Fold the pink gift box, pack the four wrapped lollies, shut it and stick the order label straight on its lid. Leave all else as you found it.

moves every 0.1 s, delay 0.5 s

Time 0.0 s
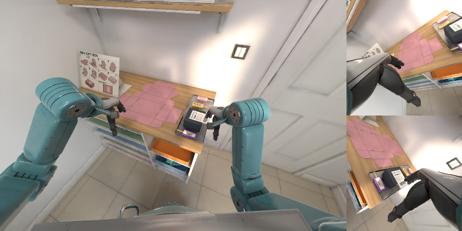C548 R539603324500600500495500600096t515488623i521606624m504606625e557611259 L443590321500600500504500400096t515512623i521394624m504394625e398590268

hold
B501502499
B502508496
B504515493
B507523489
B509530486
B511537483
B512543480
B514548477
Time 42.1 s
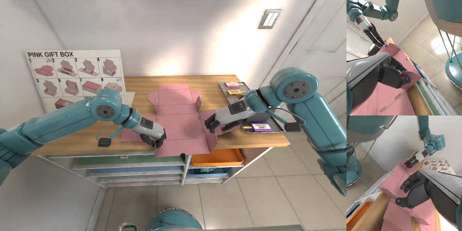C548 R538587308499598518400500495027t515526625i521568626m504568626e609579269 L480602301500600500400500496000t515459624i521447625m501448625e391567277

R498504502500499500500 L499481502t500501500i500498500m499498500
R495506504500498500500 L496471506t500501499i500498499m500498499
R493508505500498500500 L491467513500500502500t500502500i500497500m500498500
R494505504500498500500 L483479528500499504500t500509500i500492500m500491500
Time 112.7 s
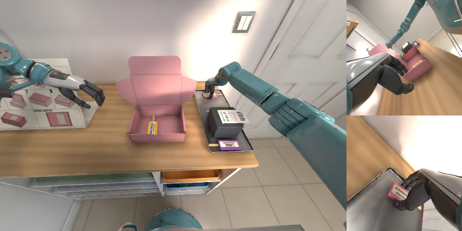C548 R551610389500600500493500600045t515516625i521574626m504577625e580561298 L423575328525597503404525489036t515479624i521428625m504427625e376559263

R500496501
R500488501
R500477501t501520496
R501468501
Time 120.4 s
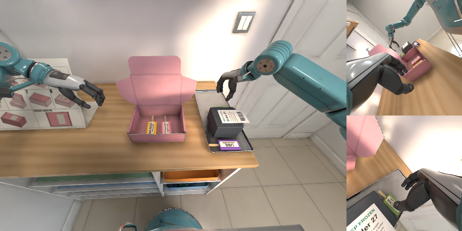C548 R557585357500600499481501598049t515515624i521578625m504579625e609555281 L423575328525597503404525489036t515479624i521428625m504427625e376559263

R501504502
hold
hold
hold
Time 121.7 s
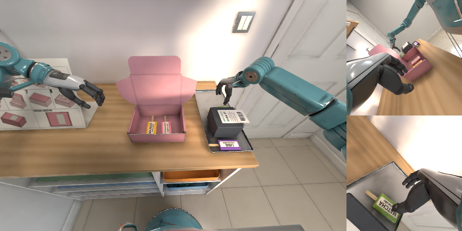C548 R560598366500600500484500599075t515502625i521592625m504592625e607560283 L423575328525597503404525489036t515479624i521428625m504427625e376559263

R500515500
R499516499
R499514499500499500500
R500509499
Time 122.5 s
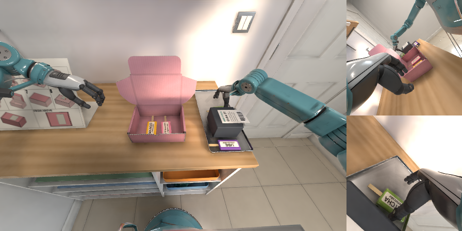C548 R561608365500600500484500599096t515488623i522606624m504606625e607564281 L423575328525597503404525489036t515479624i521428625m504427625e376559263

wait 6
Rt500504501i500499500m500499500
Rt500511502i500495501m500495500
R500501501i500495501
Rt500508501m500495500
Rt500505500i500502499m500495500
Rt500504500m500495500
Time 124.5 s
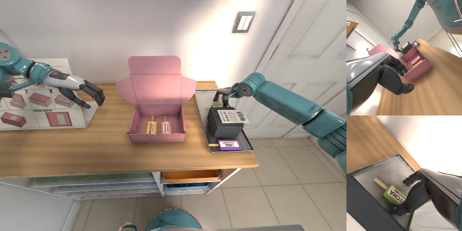C548 R561610365500600500483500599076t515504624i521596627m504594625e606564281 L423575328525597503404525489036t515479624i521428625m504427625e376559263

Rt500504500m500495500
Rm500495500
R500500501t500504500m500495500
Rm500495500
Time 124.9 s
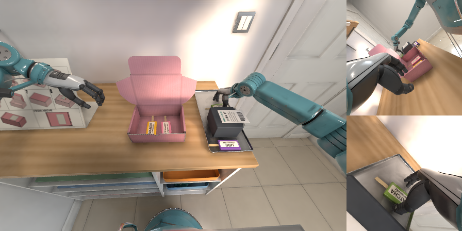C548 R561610365500600500483500599073t515508624i521603625m504588625e606564281 L423575328525597503404525489036t515479624i521428625m504427625e376559263

Rt500503500m500495500
Rt500503500m500495500
Rm500495500
Rt500503500m500495500
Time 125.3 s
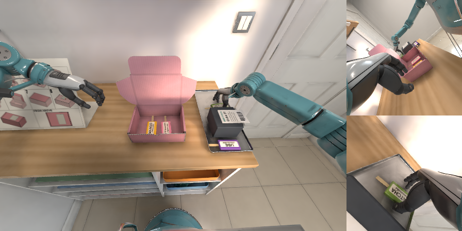C548 R561610365500600500483500599067t515511624i521604625m504582625e606564281 L423575328525597503404525489036t515479624i521428625m504427625e376559263

Rm500496500
R500495501t501500500i500499500m499500500
R500488501t501508499i500494502m500498499
R500476502t501515498i500490503m500496499
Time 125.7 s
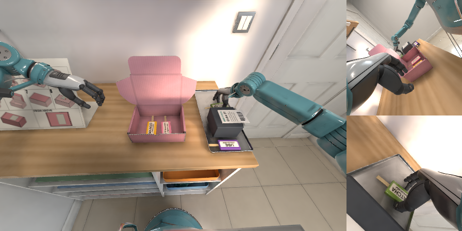C548 R561610365500600500483500599061t515514624i521604625m504576625e606564281 L423575328525597503404525489036t515479624i521428625m504427625e376559263

R501465502t500518497i500490502m500494498
R500457501t500514497m500492498
R500455500t499514497i500494500m501487497e500479507
R500468500t498512498m501486497
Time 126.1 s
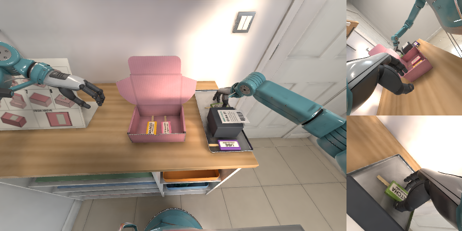C548 R561609366500600500483500599058t515515625i521601626m504574625e606564282 L423575328525597503404525489036t515479624i521428625m504427625e376559263

R500486500i500497500
Rt498513497m501485496
hold
R500499500500501500500
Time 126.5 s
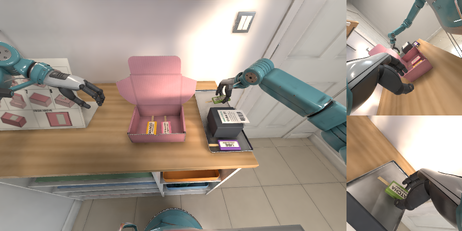C548 R561594366500600500483500599047t517522624i521590628m503577626e607557284 L423575328525597503404525489036t515479624i521428625m504427625e376559263

R498491490500507500500
R495480477500515500500
R490480464500514500500
R484488456500508500500
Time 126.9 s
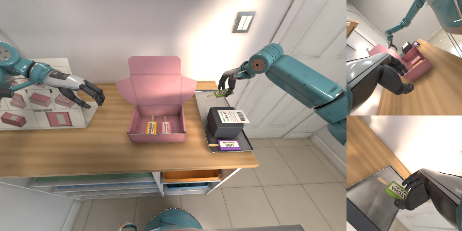C548 R561588366500600500483500599045t516521624i521586628m504576626e607555284 L423575328525597503404525489036t515479624i521428625m504427625e376559262

R480495453499502500500
R477497452499499500500t497514497i500499499m501485496
R470499455499497500500e499499501
R462499461e489499511
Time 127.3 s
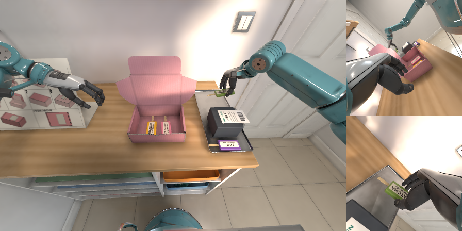C548 R559582360500600500497500600045t516521624i521586628m504576626e609553282 L423575328525597503404525489036t515479624i521428625m504427625e376559262

R454500472
R448501484499499500500
R445502493
R445502498
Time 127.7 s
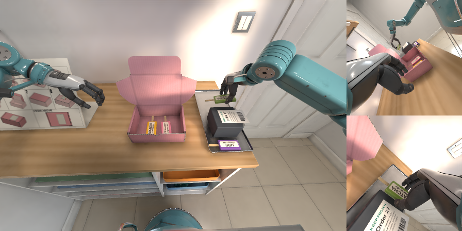C548 R551580340500600501500499600044t516521624i521585628m504576626e611554280 L423575328525597503404526489036t515479624i521428625m504427625e376559263

R445501499e453491526
R445500500e453484522
R445501501e452486518
R446503501e452485514
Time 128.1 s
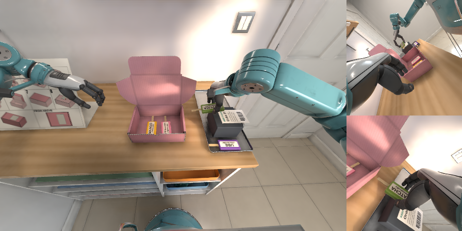C548 R531580330500600500498500600044t515521624i521585627m504576626e597555291 L423575328525597503404525489036t515479624i521428625m504427625e376559263

R448505501e454485510
R450507502e456485506
R462517502e467496502
R477528503e481510499
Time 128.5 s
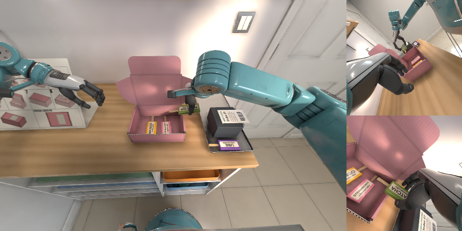C548 R507581330500600500498500600044t515521624i521585627m504576626e576551301 L423575328525597503404525489036t515479624i521428625m504427625e376559263

R490536504e493519498
R497538504e499520498
R500533503
R500525502
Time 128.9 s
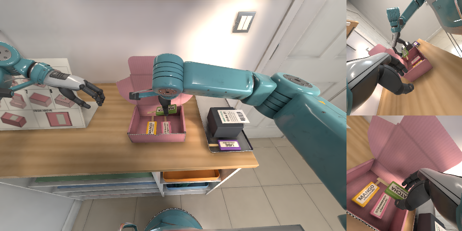C548 R486583330501600500498500600044t515521624i521585627m504576626e558546304 L423575328525597503404525489036t515479624i521428625m504427625e376559263

R500518501
R500515500
R500510500
hold
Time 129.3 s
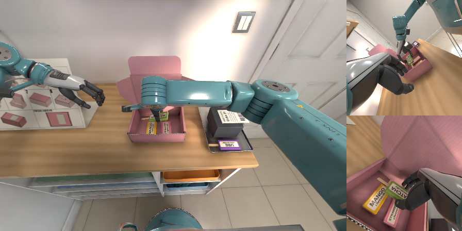C548 R481598332500600500498500600044t515521624i521585627m504576626e556553303 L423575328525597503404525489036t515479624i521428625m504427625e376559263

R500501500
hold
hold
hold
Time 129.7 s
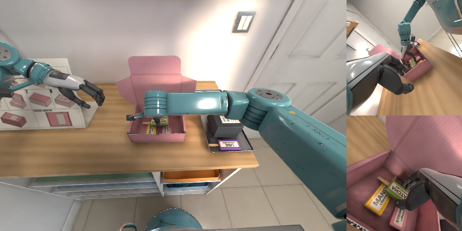C548 R481606332500600500497500600044t515521624i521585627m504576626e556557302 L423575328525597503404525489036t515479624i521428625m504427625e376559263

Rt499509498m500489497
R500499500t500502500m500497500
Rt500499500i500501500m500501500
Rt500499500i500502500m500502500
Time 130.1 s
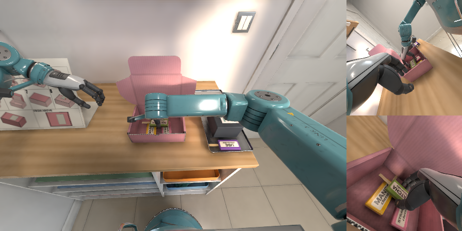C548 R481606332500600500497500600044t515521624i521585627m504576626e556557302 L423575328525597503404525489036t515479624i521428625m504427625e376559263

Rt500499500i500503501m500502500
Ri500501500
Ri500498500
R500499500i500496499
Ri500496500
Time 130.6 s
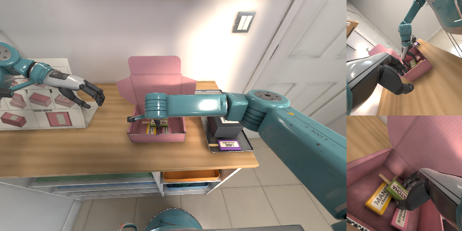C548 R481606332500600500497500600047t515519624i521585627m504577627e556557302 L423575328525597503404525489036t515479624i521428625m504427625e376559263

R500499500i500496500
R500495500t500496500i500499499m500502499
R500480499t500494500i500502499m500505499
R501466498t500494500i500503499m500504499e501480503
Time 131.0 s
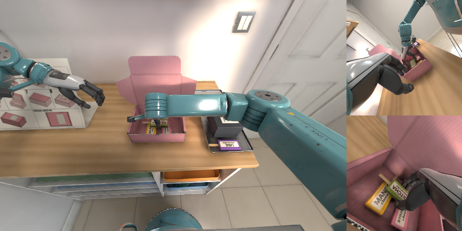C548 R481606332500600500497500600049t515518624i521585627m504579627e556557302 L423575328525597503404525489036t515479624i521428625m504427625e376559263

R503456498500499500500i500502499e503474504
R508455496500496500500i500500499
R523465491499488500500i500498499
R537476487500480500500t500499500m500499500
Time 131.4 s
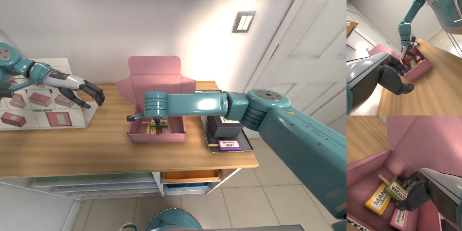C548 R481602332500600500497500600051t515515624i521582626m504581626e556555302 L423575328525597503404525489036t515479624i521428625m504427625e376559262

R547488484500475500500i500499500
R550495483500473500500
R550498484499472499500e568500474
R549498484499472499500e566498467
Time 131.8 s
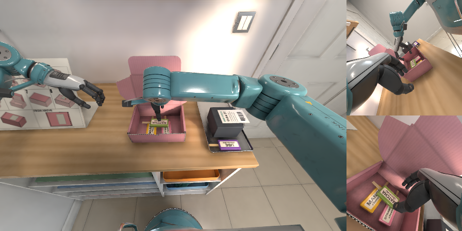C548 R486585330500600500489500599056t515512624i521583625m504583625e562546304 L423575328525597503404526489036t515479624i521428625m504427625e376559262

R549499484499472500500
R548501484499472500500
R544503485499472500500
R539506485499472500500
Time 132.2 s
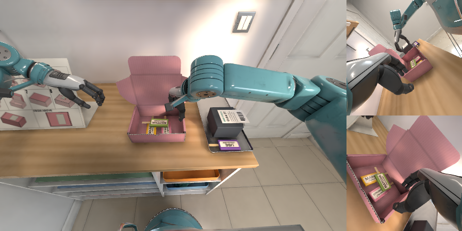C548 R506581323500600500453500588056t515511624i521582625m504582625e590546296 L423575328525597503404526489036t515479624i521428625m504427625e376559262

R536508487499472500500
R533510488499472500500
R530510488500472500500
R529511488500472500500
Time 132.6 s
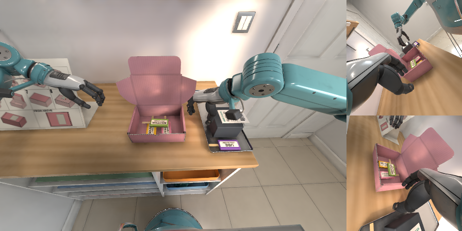C548 R526581316500600500422500562056t515511624i521582625m504582625e613546279 L423575328525597503404526489036t515479624i521428625m504427625e376559263

R530511489499472500500
R528510490499474500500
R522509492500479500500
R516506494500485499500
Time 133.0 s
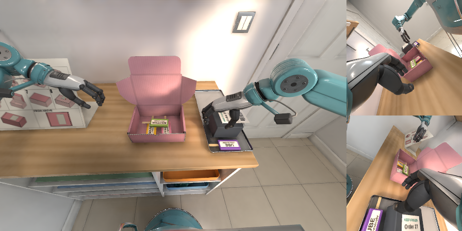C548 R540585311500600500403500526056t515511624i521582625m504582625e622547267 L423575328525597503404526489036t515479624i521428625m504427625e376559263

R510504497500491499500
R505502499500495499500
hold
R500500500
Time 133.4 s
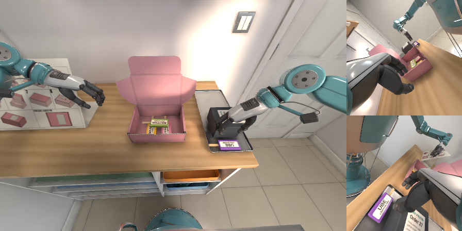C548 R551589306499600500401499489056t515511624i521582625m504582625e625549262 L423575328525597503404526489036t515479624i521428625m504427625e376559263

hold
hold
Ri500501500
Rt500496501i499505501m500493497
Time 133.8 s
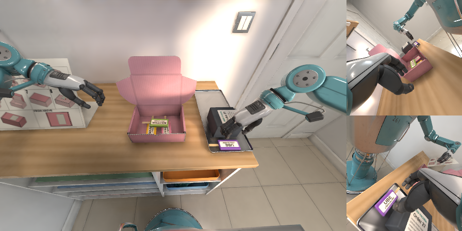C548 R554590306500600500402500480056t515511624i521582625m504582625e625549262 L423575328525597503404525489036t515479624i521428625m504427625e376559263

Rt500489501i497513501m500474485
Rt500482500i496516500m501465466
Rt500482498i496515498m502474460
Rt500488498i497510498m502488468
hold
Rm500499493
Rm500500497
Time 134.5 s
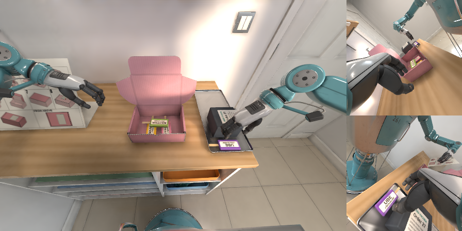C548 R554590306500600500402500480059t515503625i519592626m504563615e625549262 L423575328525597503404525489036t515479624i521428625m504427625e376559263

R500504499
R501517498502499501500
R502529497504498501500
R503533497505498501500e504505490
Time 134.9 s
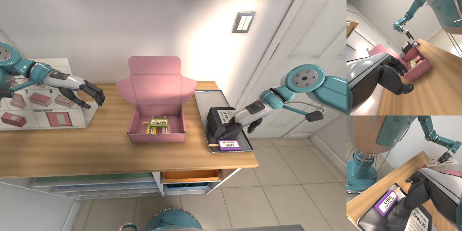C548 R554590306500600500402500480071t515488623i515604624m506544576e625549262 L423575328525597503404525489036t515479624i521428625m504427625e376559263

R502530498504498501500e503503493
R501523500
R501517500
R500514500
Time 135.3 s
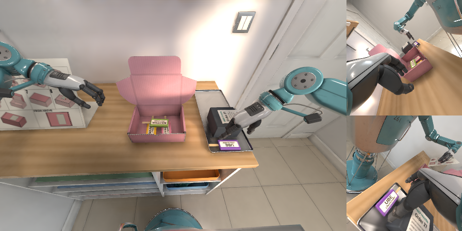C548 R554595305500600502402500479071t515488623i515604624m506544574e626550260 L423575328525597503404525489036t515479624i521428625m504427625e376559263

R500511500501500500500
R500506500
hold
hold
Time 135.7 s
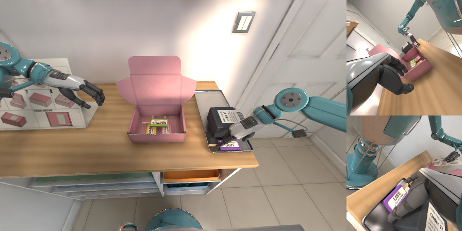C548 R555606305498600506403500477071t515488623i515604624m506544574e626552259 L423575328525597503404525489036t515479624i521428625m504427625e376559263

R500500500
hold
hold
hold
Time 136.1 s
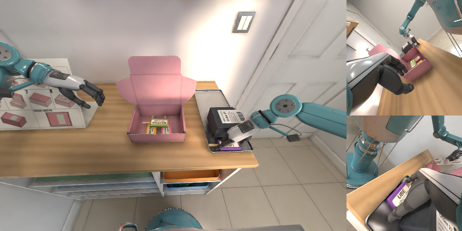C548 R555610305498600507403500477071t515488623i515604624m506544574e626553259 L423575328525597503404525489036t515479624i521428625m504427625e376559263

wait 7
Rt500509501i500494501
Ri500494501
Rt500508501i500496500
Ri500502499
Rt500512502i500495501m500500498
Rt500520502i500487502m500500497
Rt501522502i500484502m500500497
Rt501522502i500484502m500500497
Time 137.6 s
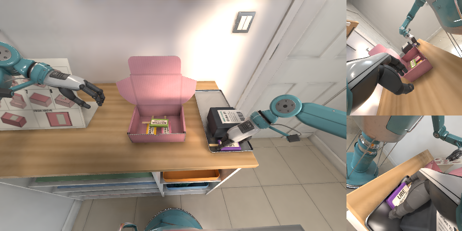C548 R555610305498600507403500477061t515494624i515596626m506544574e626553259 L423575328525597503404525489036t515479624i521428625m504427625e376559263

Rm500500497
Rm500500497
R501500500m500500497
R501499500
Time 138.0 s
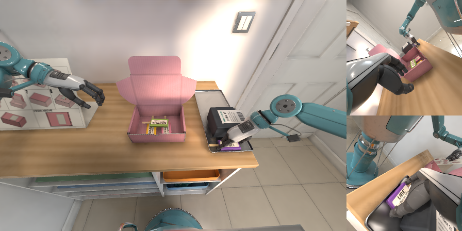C548 R555610305498600507403500477059t515496624i515595627m506544572e626553259 L423575328525597503404525489036t515479624i521428625m504427625e376559263

R501493500m500500497
R500484499
R500474498m500500497
R500465498
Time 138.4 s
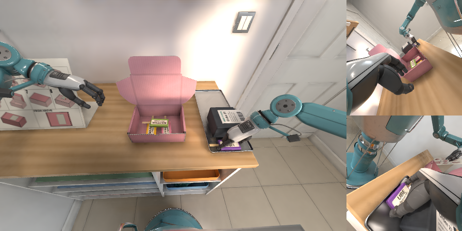C548 R555610305498600507403500477059t515496624i515594627m506544568e626553258 L423575328525597503404525489036t515479624i521428625m504427625e376559263

R501460499
R500458499m500501499
R500467499
R500484499
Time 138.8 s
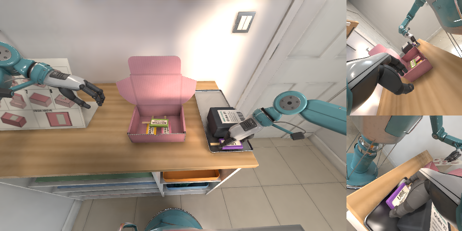C548 R555604304498600507403500477059t515495624i515594627m506544565e627551258 L423575328525597503404525489036t515479624i521428625m504427625e376559263

hold
R500500500
hold
R489497504
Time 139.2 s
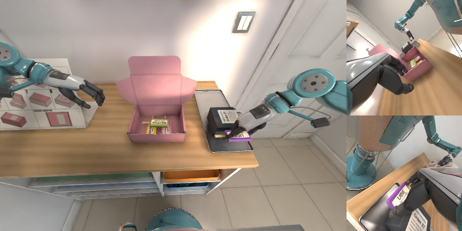C548 R556587304499600508403500477059t515495624i515594627m506545563e627547258 L423575328525597503404525489036t515479624i521428625m504427625e376559263

R469493512500502500500e486501528
R455491517500503500500
R451490517500503500500
R450491515500503500500
R449493513
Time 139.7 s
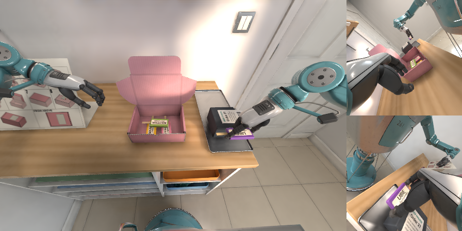C548 R554586304498600507403500477059t515495624i515594627m506545563e626547260 L423575328525597503404525489036t515479624i521428625m504427625e376559263

R448496512e465499536
R448499511e463498533
R447501509e460499530
R445502507e457499527
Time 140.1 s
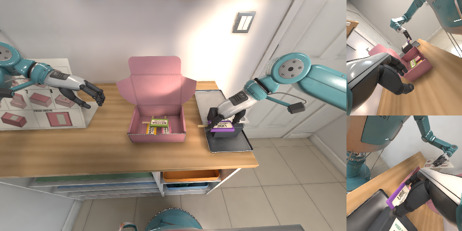C548 R534582311499600507402500481059t515495624i515594627m506545563e615549277 L423575328525597503404525489036t515479624i521428625m504427625e376559263

R445502506
R446503507
R451509508
R460520507
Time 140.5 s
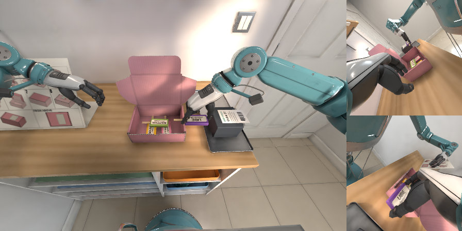C548 R512581316499600506402501482059t515495624i515594627m506545563e599548291 L423575328525597503404525489036t515479624i521428625m504427625e376559262

R473530504
R487537501e491517500
R497537499e500517497
R500531499t500524502i501487502e502515496
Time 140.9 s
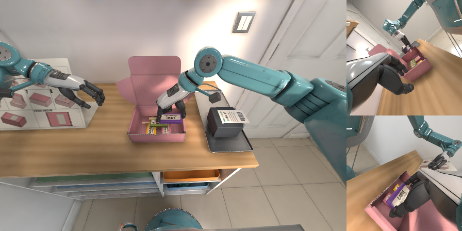C548 R489583319500600506402501482059t515495624i515594627m506545563e579548301 L423575328525597503404525489036t515479624i521428625m504427625e376559263

R500524500
R500518500
R501511500t501522501i500485502
R501505500
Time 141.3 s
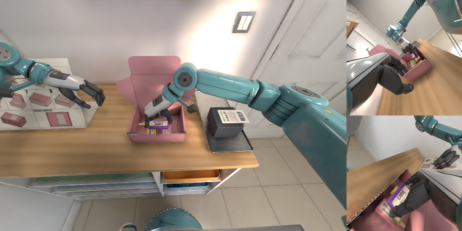C548 R481597319499600507402501482059t515495624i515594627m506545563e572555301 L423575328525597503404525489036t515479624i521428625m504427625e376559262

hold
hold
Rt502520501i501483502
R500500500t501510501i500492501
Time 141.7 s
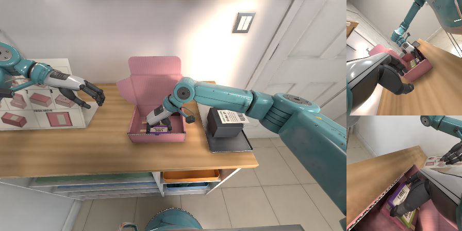C548 R481606319499600507402500482058t514498625i516595627m506545563e572559300 L423575328525597503404525489036t515479624i521428625m504427625e376559263

Rt500499500i499500500
Ri500501500
Rt499498500i500501500
Rt500498500i501501500
Rt500497500i500502500
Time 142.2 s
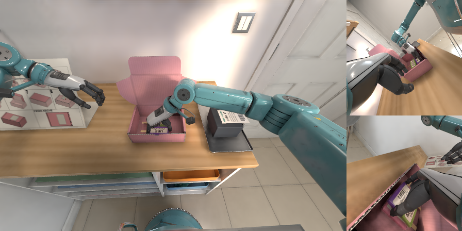C548 R482606319499600507402500482057t515498625i516596627m506545563e573559300 L423575328525597503404525489036t515479624i521428625m504427625e376559263

Rt501494499i500504499m500499504
Rt501494498i500505498m500499506
Ri500506498m500500506
Rm500500506
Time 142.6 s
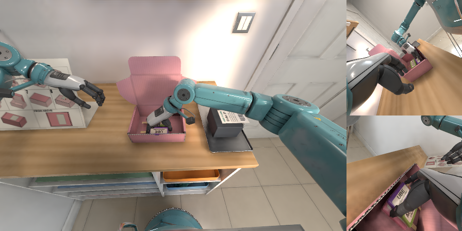C548 R482606319499600507402500482063t514494625i516598626m506545563e573559300 L423575328525597503404525489036t515479624i521428625m504427625e376559263

Rm500500505
Ri500504499m500499504
Rt501499500
Rt500499500m500500501
hold
